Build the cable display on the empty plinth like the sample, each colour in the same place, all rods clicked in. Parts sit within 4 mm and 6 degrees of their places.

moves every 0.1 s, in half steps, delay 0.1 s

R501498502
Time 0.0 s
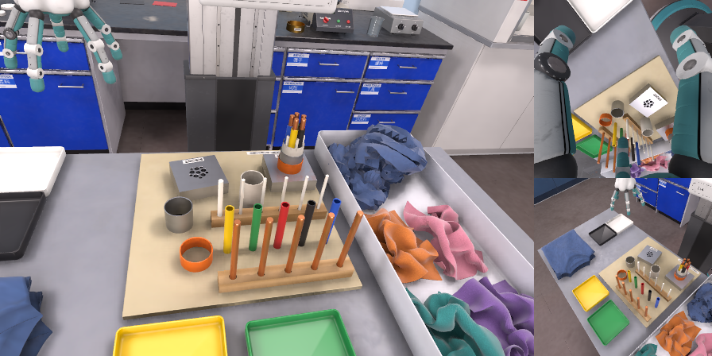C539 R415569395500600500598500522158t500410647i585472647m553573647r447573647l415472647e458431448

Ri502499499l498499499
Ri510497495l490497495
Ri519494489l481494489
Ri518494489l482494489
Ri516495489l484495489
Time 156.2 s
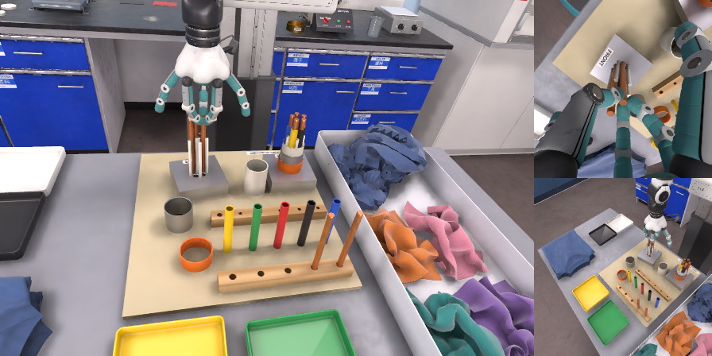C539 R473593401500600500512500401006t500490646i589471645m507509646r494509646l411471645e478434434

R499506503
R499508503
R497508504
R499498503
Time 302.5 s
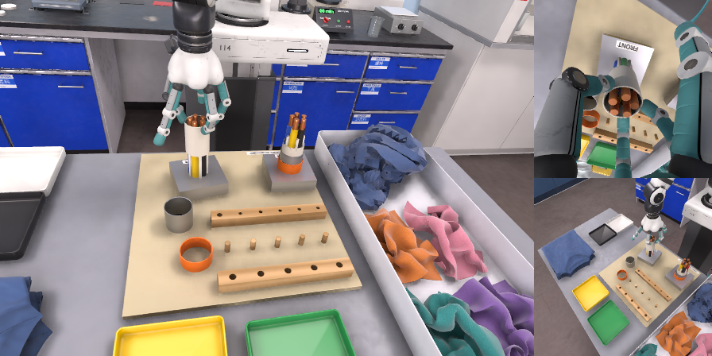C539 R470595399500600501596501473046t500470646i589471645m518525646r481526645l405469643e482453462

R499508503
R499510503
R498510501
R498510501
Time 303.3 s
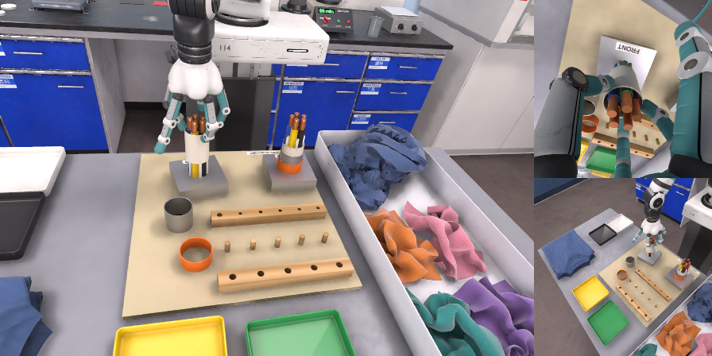C539 R470600399500600501596501473046t500470646i589471645m518525646r481526646l405469643e481455457

R499510503
R499510503
R499508503
R499508503
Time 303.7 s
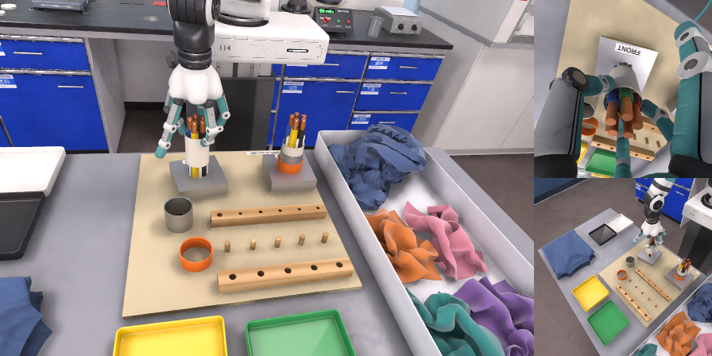C539 R470603399500600501596501473046t500470646i589471645m518525646r481526646l405469643e480455455

R499508503
R498510501
R498510501
R498510501
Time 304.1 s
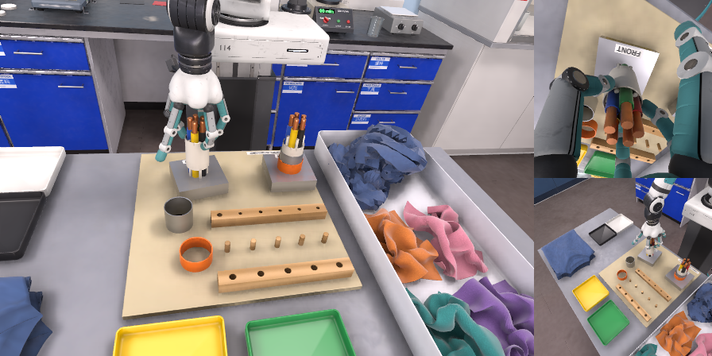C539 R470605399500600501596501473046t500470646i589471645m518525646r481526646l405469643e480456453

R498510501
R498510501
R499510503
R499510503
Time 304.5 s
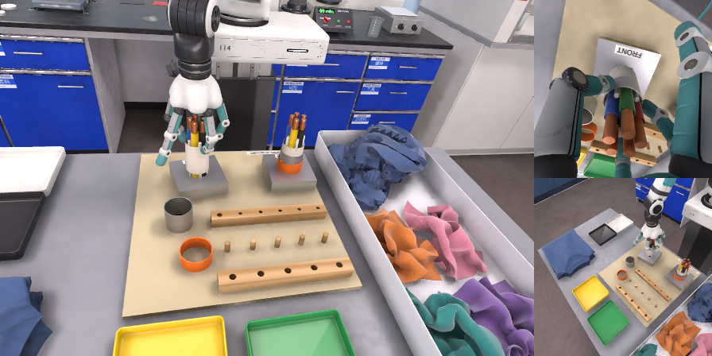C539 R470607399500600501596501473046t500470646i589471645m518525646r481526646l405469643e479457450

R500510500
R500508500
R501508502
R501508502
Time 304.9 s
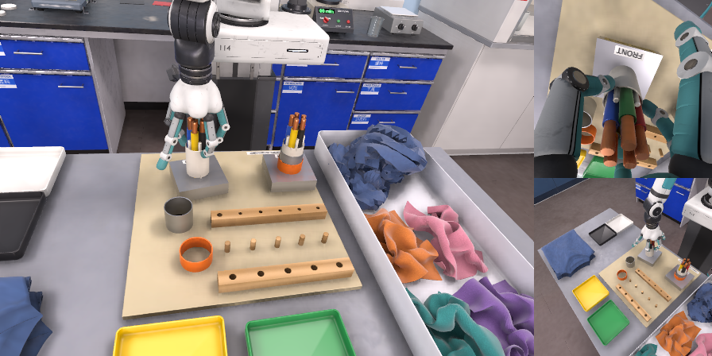C539 R470610399500600501596501473046t500470646i589471645m518525646r481526646l405469643e479458448

Rm496493497r505495498
R498500501
hold
hold
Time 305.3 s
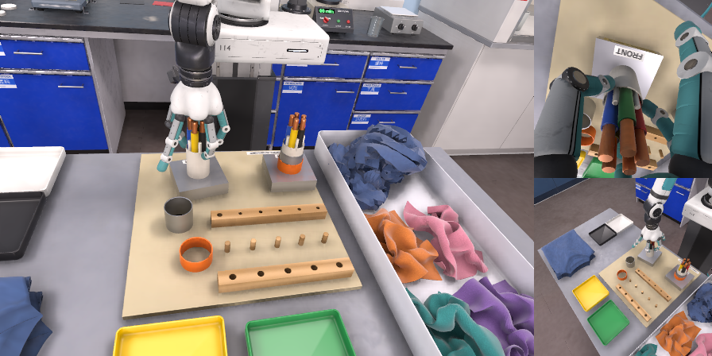C539 R471611399500600501596501473046t500470646i589471645m518525646r481526646l405469643e479459447

Rt500505498m497495498r503496499l496499498
Rt500501500m499499500r501499500l499500499
Rt500499500m500501500r500501500l501500500
Rr500501500
Rt500499500m500501500r499501500l503501502
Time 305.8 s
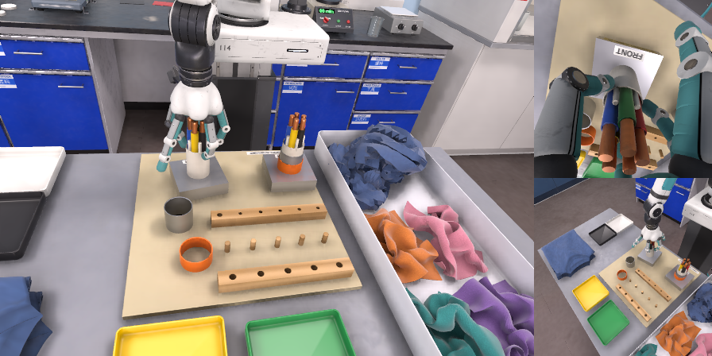C539 R471611399500600501596501473048t500469646i589471645m519526647r481527646l405469643e479459447

Rt500499500m501501500l501500501
Rt500495500i504499498m503503500r498503500l499500500
Rt500492500i511496493m505506500r495506500l490497493
Rt500490500i513496492m505507500r494508500l491497494
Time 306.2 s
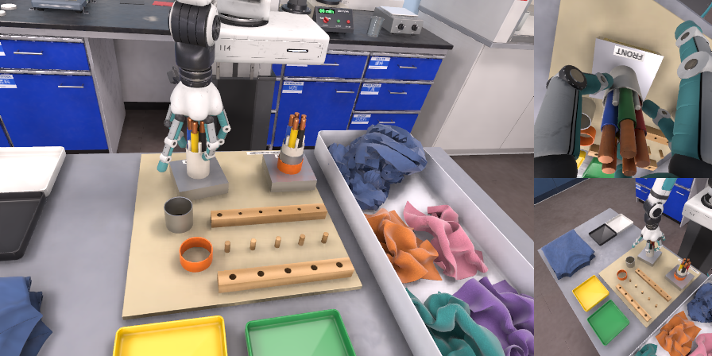C539 R471611399500600501596501473054t500466646i591470644m520528647r479529646l405469643e479459446

Ri515495490m504506500r496505500l488496491
Ri513496491l491497493
Ri509497493
Ri505498495r500499500l495499496
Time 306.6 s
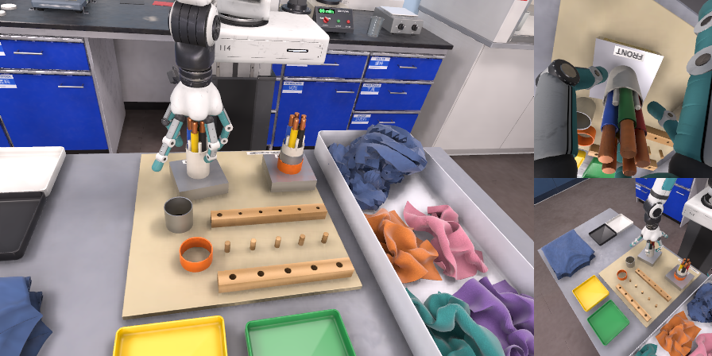C539 R471611399500600501596501473070t500457646i609465633m525535647r475535646l393465635e479459446

R499494503l495499495
R501486502i503499497l495499496
R499478503i502500498l497499497
R499472503
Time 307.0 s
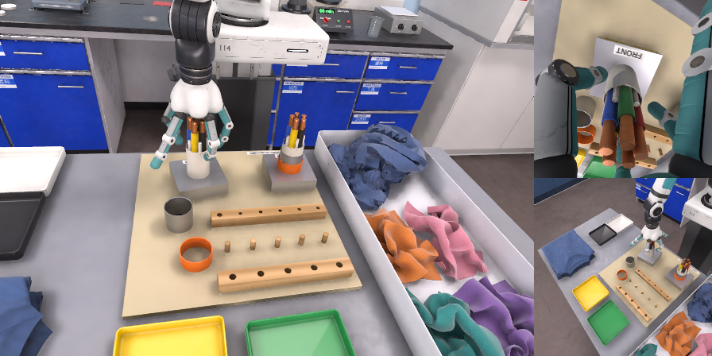C539 R471609399500600501596501473070t500457646i609464632m525535647r475535646l390465632e479458448

R497464504i504499496l497499497
R497458504i504499496l497499497
R499452503i506498494
R500446500i504499496
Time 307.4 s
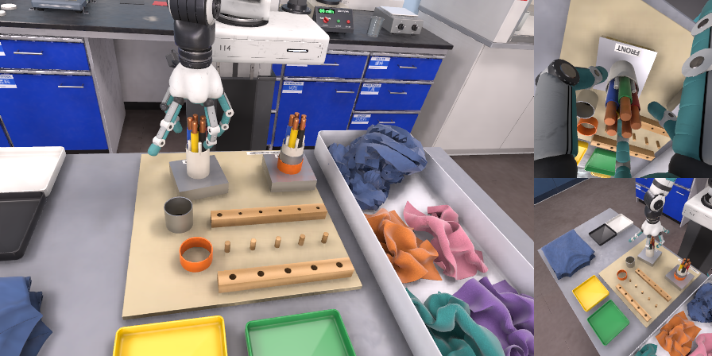C539 R470601400500600501596501473070t500457646i609465633m525535647r475535646l389464631e480455455

R501446497
R501450497
R500460496
R497470495
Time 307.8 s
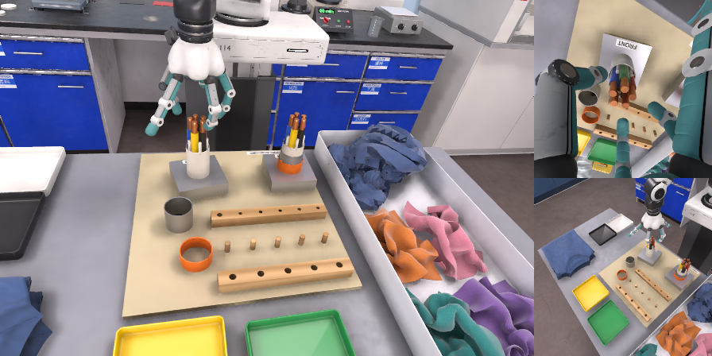C539 R471590399500600501596501473070t500457646i609465633m525535647r475535646l389464631e482452466

R496480493
R496488493
R498494496
hold
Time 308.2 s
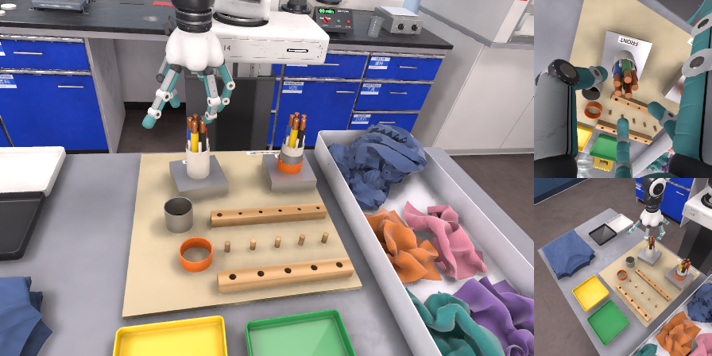C539 R470586398500600501596501473070t500457646i609465633m525535647r475535646l389464631e483452468

hold
Rt500499500r500501500
R498500496500498500500t500498500m501501500r499502500
R497500488500496500500
R495500480500492500500m501501500
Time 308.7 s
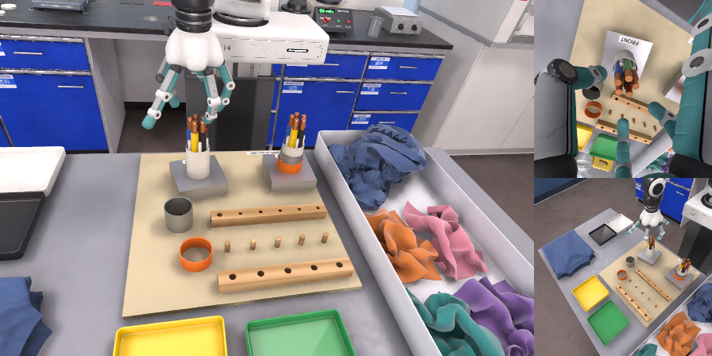C539 R470586397500600501596501474072t500456646i609465633m526535647r474536646l389464631e483452468

R496500473500488500500
R496502464499484498500
R495504453497478499500
R492510448498472501500
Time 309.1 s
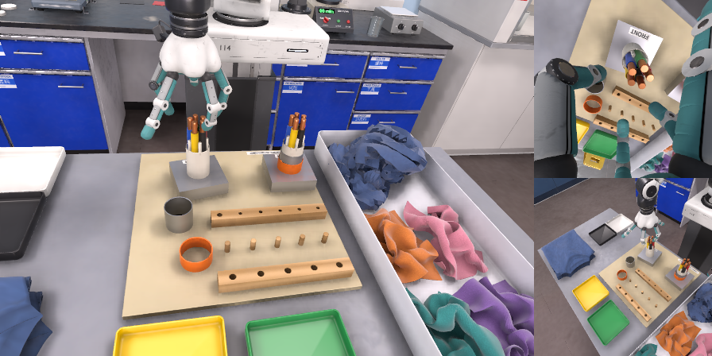C539 R470587390500600501599500484073t500455646i609465633m526536647r474536646l389464631e482453463

R493516445498466501500
R492526446499464498500
R488532448499466498500
R487536451498468501500
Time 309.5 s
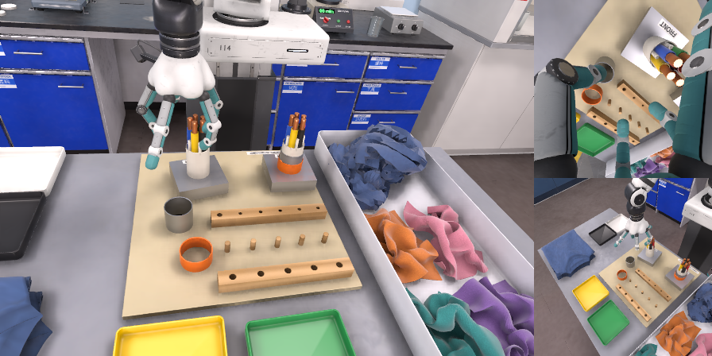C539 R468591378500600501600500509073t500455646i609465633m526536647r474536646l389464631e480457451

R491538455498472501500
R495544467497482499500
R497548475
R497546484498498501500
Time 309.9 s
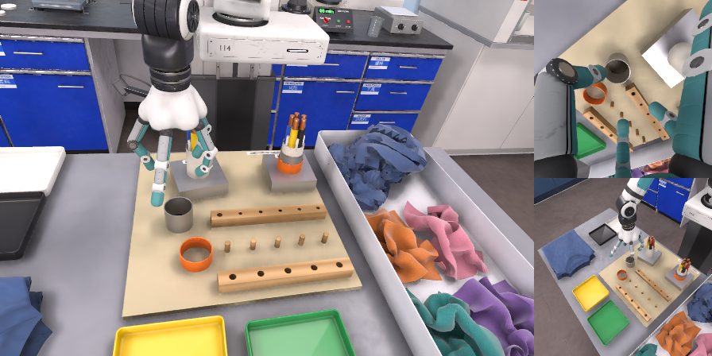C539 R467601369500600500596500526073t500455646i609465633m526536647r474536646l389464631e478463439

R499546494
R501544497
R499542498
R498538501
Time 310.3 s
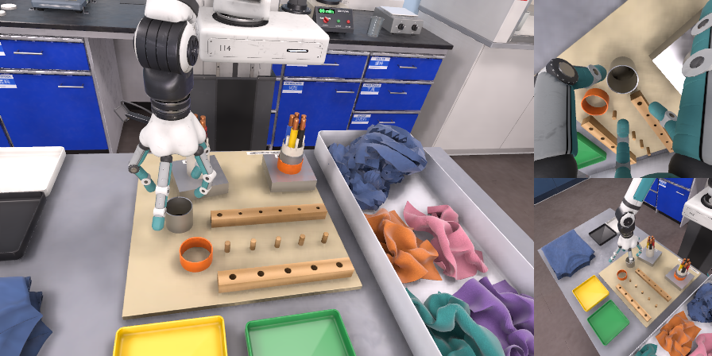C539 R467611367500600500596500527073t500455646i609465633m526536647r474536646l389464631e477468430

R499534503
R500528504
R500526504
R501522502
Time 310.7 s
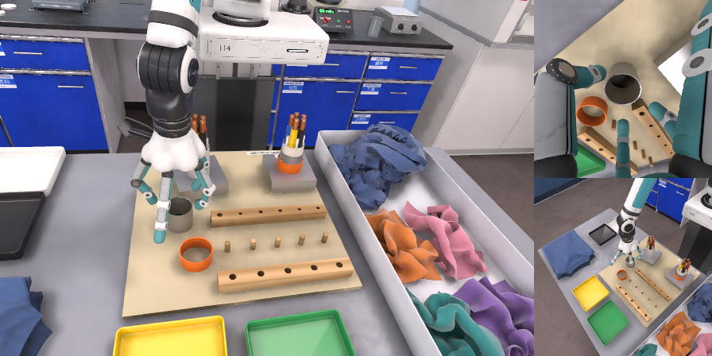C539 R466618367500600500596500527073t500455646i609465633m526536647r474536646l389464631e476472425

R503520501
R503516501
R501514502
R498510501
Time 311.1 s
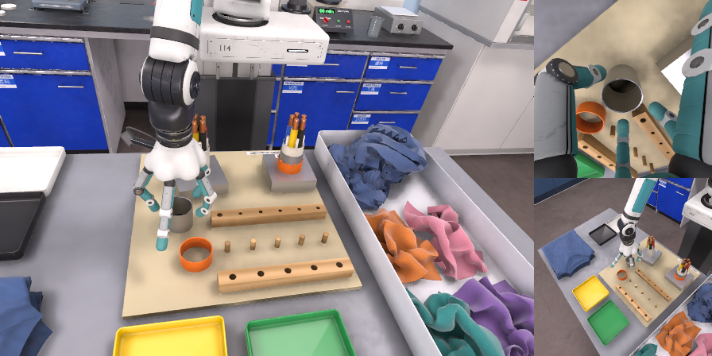C539 R467623367500600500596500527073t500455646i609465633m526536647r474536646l389464631e476475423

R498506501
R498502501
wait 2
Rt500503500i504498496m498497500r502498500l498499498
R500500500t500505500m497496500r502496500
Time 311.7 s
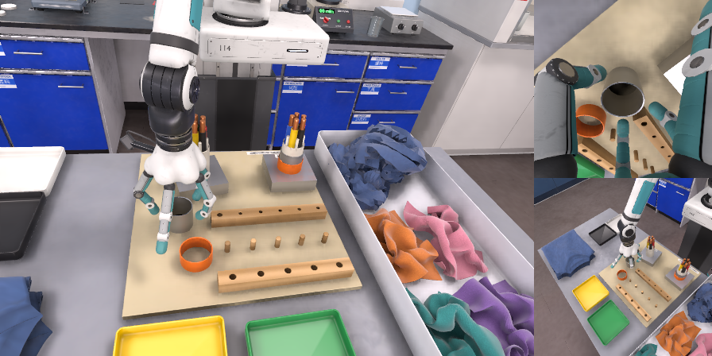C539 R467624367500600500596500527073t500455646i609465633m526536647r474536646l389464631e475476421

Rm497496500r502496500
Rt500505500m497496500r502496500
R499498503t500505500m497496500r503497500
Rt500505500m497496500r503497500
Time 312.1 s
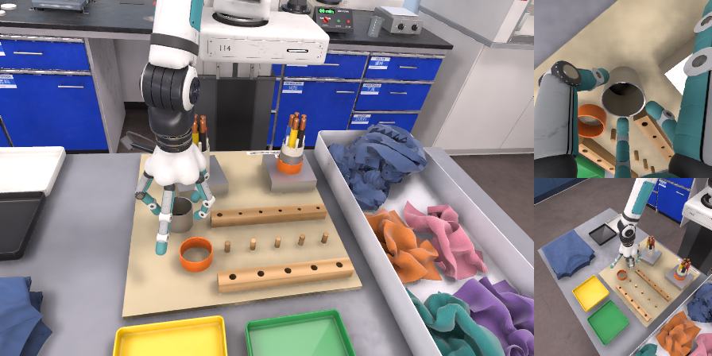C539 R467625366500600500596500527063t500461646i610464632m523532647r476532646l388463630e475476421

Rt500505500m497496500r503497500
Rt500505500m497496500r502497500
Rt500499500m497496500r502497500
Rm500499500r502497501
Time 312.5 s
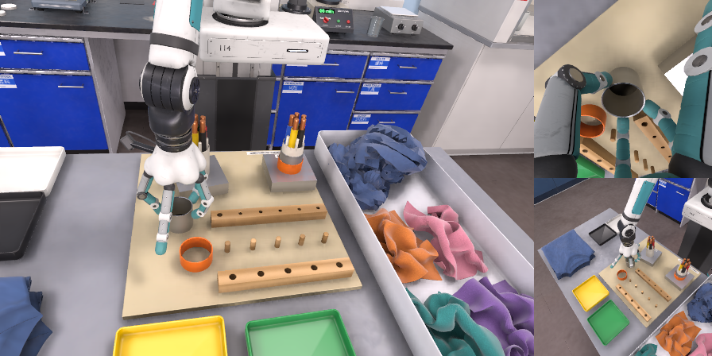C539 R467625366500600500596500527053t500466647i610464631m520528647r479529646l387463629e475476421

Rm500500499r502497500
Rr503496500
Rt500502499m498498499r501499499
Rt500505498i501500499m496495498r502497498l501500501
Rt500509497i498501502m494493497r504494497l504501504
Rt500509497i495502504m494493497r505493497l507502506
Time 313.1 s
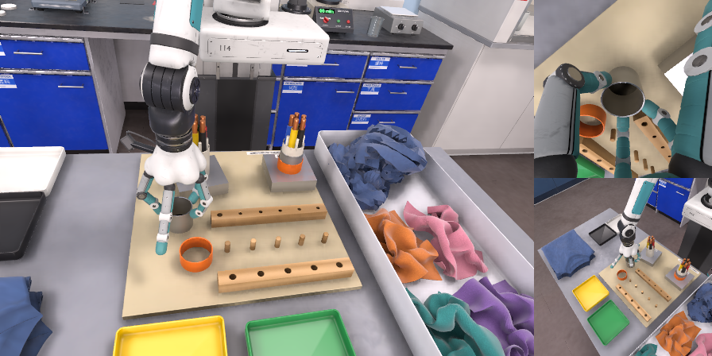C539 R467625366500600500596500527051t500465646i610464632m519526646r481526646l388463630e475476421

Ri494502505l507503506
Ri494502505l506502505
Ri494502505m496493498l506502505
Rl506502504
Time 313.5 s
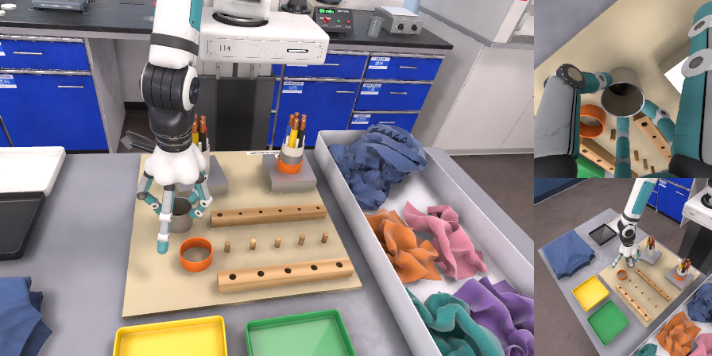C539 R467625366500600500596500527049t500465646i604466637m519526646r481525646l396466637e475476421

R498496501
R498490501
R499484503m495493497l504501503
R499474503l506502503
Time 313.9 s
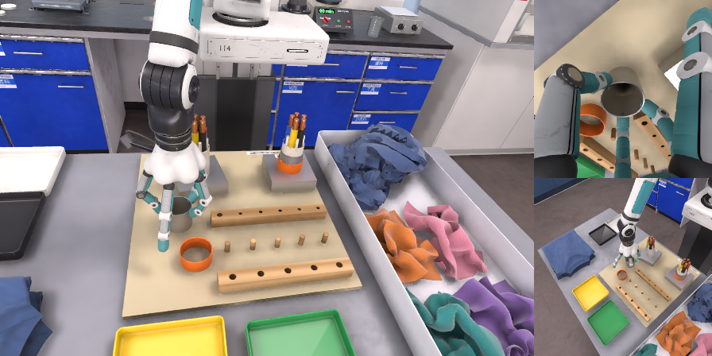C539 R467624366500600500596500527049t500465646i600468640m519526647r482525646l401468640e475476422

R500466500l504501502
R501456502r504494498l501500500
R500448504l502501501
R499438507
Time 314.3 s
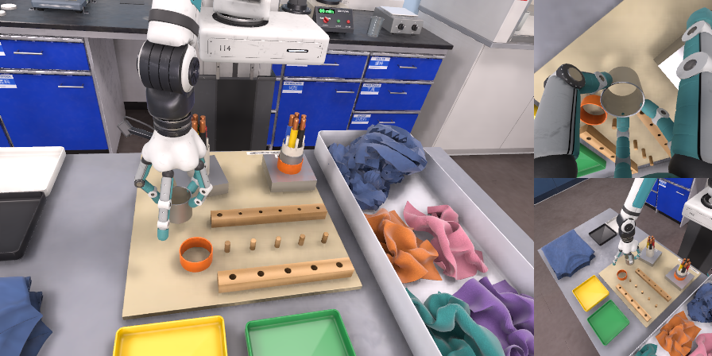C539 R467616366500600500596500527049t500465646i600468640m519526647r482525646l406469643e476472426

R498432505
R499428503l503501501
R499428503
R500430509
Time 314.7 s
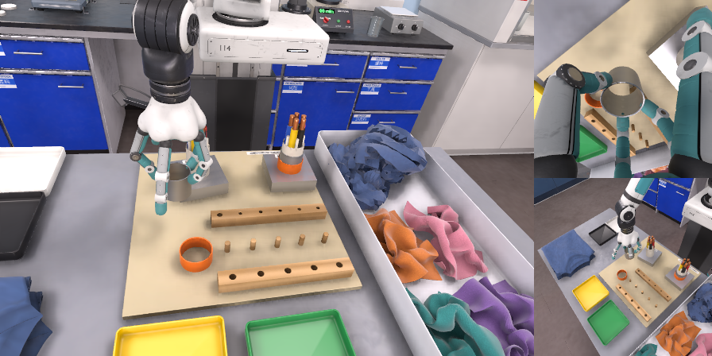C539 R467601367500600499596500527049t500465646i600468640m519526647r481525646l409471645e478465435

R500434518
R504436527
R507440537
R508444543500506500500
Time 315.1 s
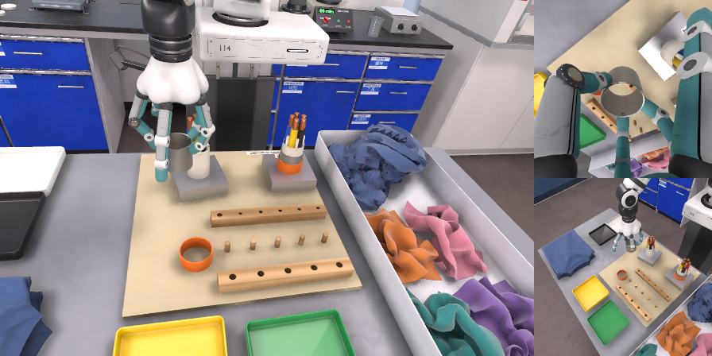C539 R467587371500600499596500527049t500465646i600468640m519526647r481525646l410471645e479459446

R506450548500514500500
R505458551502522499500
R506470553502530499500
R505482555502534499500m494494497l501500500
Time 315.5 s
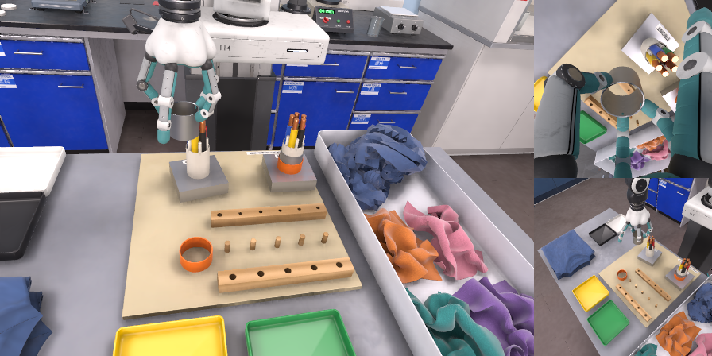C539 R469577382500600499599500514049t500465646i600468640m519526647r481525646l410471645e482454460

R504492554500532500500
R504498549500528500500
R507498546502524499500
R504500540502520499500
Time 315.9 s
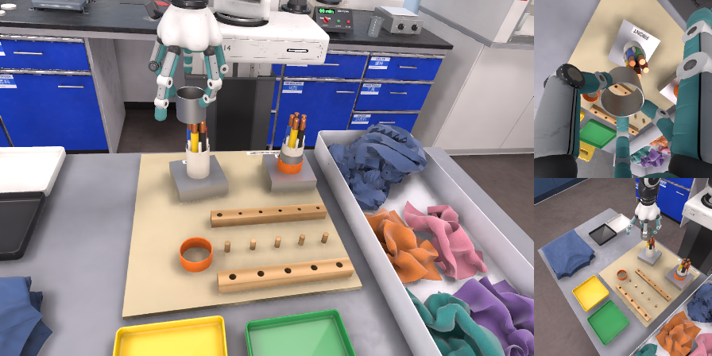C539 R470576393500600499600500491049t500465646i600468640m518526646r481525646l411471645e483451472

R501502533500516500500
R500506522500512500500
R500510513502508499500
R499510507502504499500
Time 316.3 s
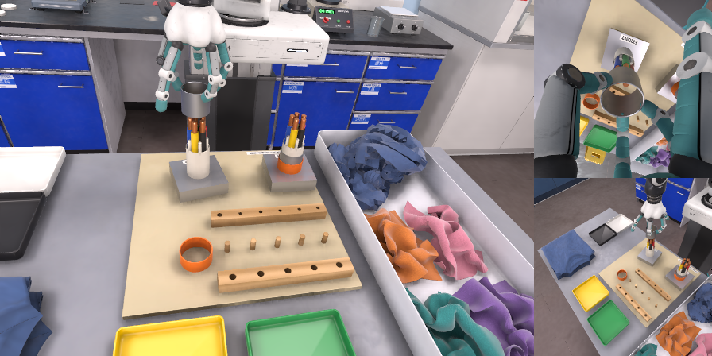C539 R471577399500600500598500480049t500465646i600468640m518526646r481525646l411471645e484451477

R496508502500502500500
hold
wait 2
R500500500
R502504499
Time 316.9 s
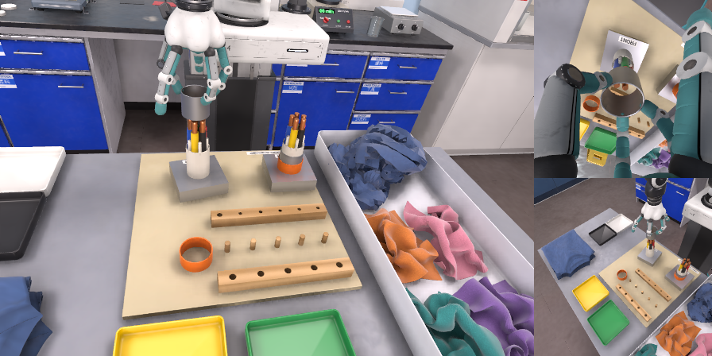C539 R470579399500600500598500479049t500465646i600468640m518526646r481525646l411471645e484451476

R501512497
R499520498m495492497
R498530501
R499536503
